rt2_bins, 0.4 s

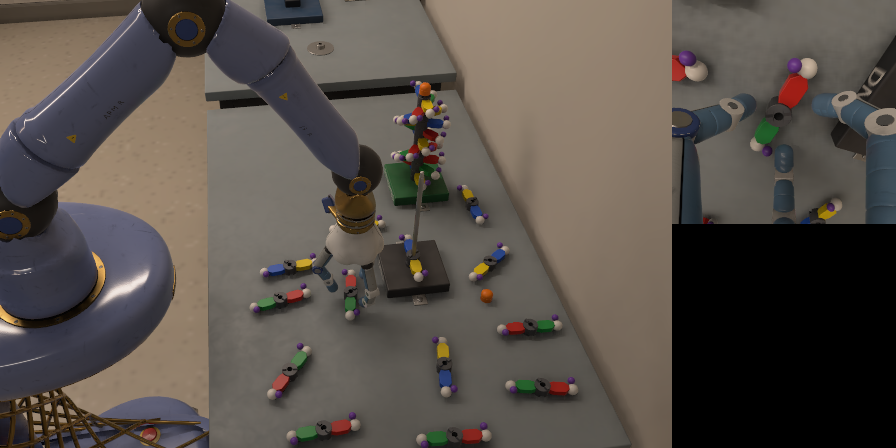R 520 30 810, 0 0 -100, 98 -18 0, 52, tips 0 -34 147, 30 17 146, -30 17 146. Base. Camera 380 -711 1675, 11 72 -69, 99 -15 0

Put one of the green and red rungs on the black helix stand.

0 127 127 118 128 128 128 161 128 128 128 128 128 128 128 128 128 128 128 128
